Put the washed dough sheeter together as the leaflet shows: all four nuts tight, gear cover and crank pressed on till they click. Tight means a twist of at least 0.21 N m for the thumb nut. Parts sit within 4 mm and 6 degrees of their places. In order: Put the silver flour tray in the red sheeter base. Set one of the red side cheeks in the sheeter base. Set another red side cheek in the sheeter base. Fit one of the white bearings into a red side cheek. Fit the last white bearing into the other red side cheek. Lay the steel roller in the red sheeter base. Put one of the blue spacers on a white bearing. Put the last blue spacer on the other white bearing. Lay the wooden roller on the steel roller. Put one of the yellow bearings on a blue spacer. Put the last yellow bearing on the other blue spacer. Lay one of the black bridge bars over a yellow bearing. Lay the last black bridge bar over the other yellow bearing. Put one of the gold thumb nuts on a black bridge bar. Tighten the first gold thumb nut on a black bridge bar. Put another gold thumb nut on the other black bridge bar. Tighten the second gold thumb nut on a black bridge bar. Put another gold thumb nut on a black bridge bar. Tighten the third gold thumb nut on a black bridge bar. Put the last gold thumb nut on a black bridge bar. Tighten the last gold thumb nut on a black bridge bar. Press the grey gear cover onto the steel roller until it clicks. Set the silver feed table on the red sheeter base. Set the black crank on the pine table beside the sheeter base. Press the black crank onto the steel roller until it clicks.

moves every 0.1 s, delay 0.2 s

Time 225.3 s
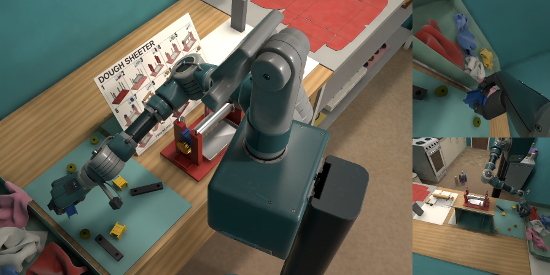C553 R400782401470593521418486445023t515526624i524563625m506563626r490540558l479540553e489714460

R535472526500497497500e529471530
R537473526500497497500e532470529
R537473526501497497500r500501499l500501499
R537473526501497496500
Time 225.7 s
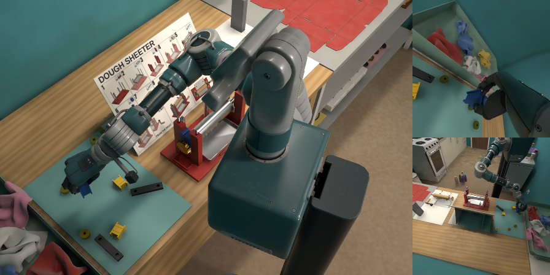C553 R413767411472594520420489442023t515526624i524563625m506563626r490541557l479541551e498703472

R537473526500497496500
R537474525500497496500
R538477525500496497500
R540481524500496497500
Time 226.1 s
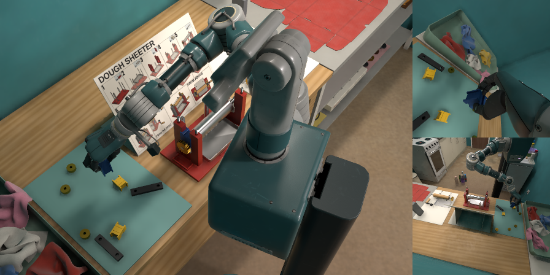C553 R427756422476595519422492438023t515526624i524563625m506563626r490542556l478542551e513691482

R542484524500496497500
R544487524500496497500e555481503
R544488525500496497500
R544489526500497497500
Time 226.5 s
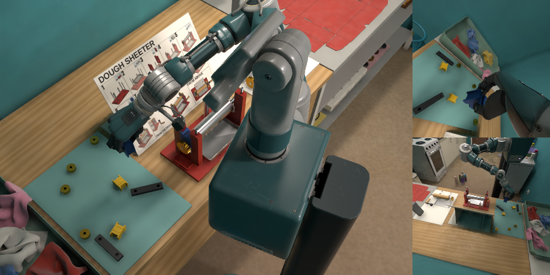C553 R441750431478596518424495435023t515526624i524563625m506563626r490542556l478542551e532682487

R545491526500497497500
R546493526500496496500
R545493528500496497500
R543493530500497497500
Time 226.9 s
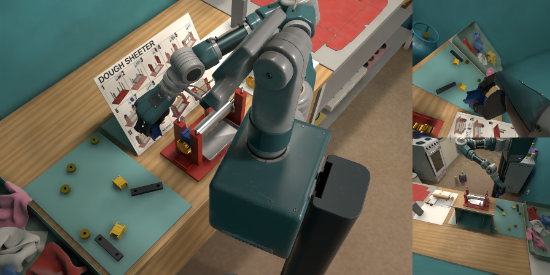C553 R461745444480597517428498431022t515526624i524563625m506563626r490542556l478542551e556677485

R541494533500498498500
R539497535500498498500e543504475
R538500536500498498500
R538501535500498498500
